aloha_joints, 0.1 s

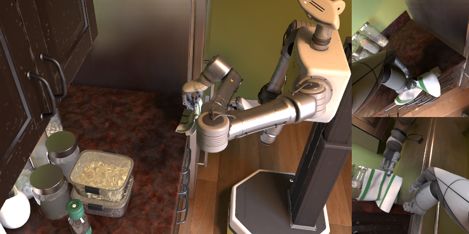R joints 10 6 -81 109 -91 -99 93, 386 33 962, 90 -4 -43, 38 -37 84, 15, tips 15 29 134, 16 73 136, 7 47 80, -11 43 71. L joints 79 54 -76 142 55 -93 105, 510 87 1034, -9 0 -100, -100 0 9, 0, tips 17 -42 134, 26 -53 135, 7 -54 136, -11 -51 132. Torso joints 732. Camera 415 1296 2099, 10 -72 -69, -99 -14 1
[1.381, 0.940, -1.323, 2.479, 0.965, -1.625, 1.825, 0.00, 0.017, -0.042, 0.134, 0.026, -0.053, 0.135, 0.007, -0.054, 0.136, -0.011, -0.051, 0.132, 0.178, 0.108, -1.415, 1.901, -1.596, -1.723, 1.630, 0.14, 0.015, 0.029, 0.134, 0.016, 0.073, 0.136, 0.007, 0.047, 0.080, -0.011, 0.043, 0.071, 0.732]

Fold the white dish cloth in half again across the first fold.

[1.386, 0.928, -1.314, 2.489, 1.001, -1.661, 1.888, 0.00, 0.023, -0.085, 0.109, 0.017, -0.027, 0.121, 0.005, -0.038, 0.127, -0.011, -0.052, 0.131, 0.178, 0.108, -1.415, 1.901, -1.596, -1.723, 1.630, 0.15, 0.015, 0.029, 0.134, 0.016, 0.073, 0.136, 0.007, 0.046, 0.080, -0.011, 0.043, 0.071, 0.732]
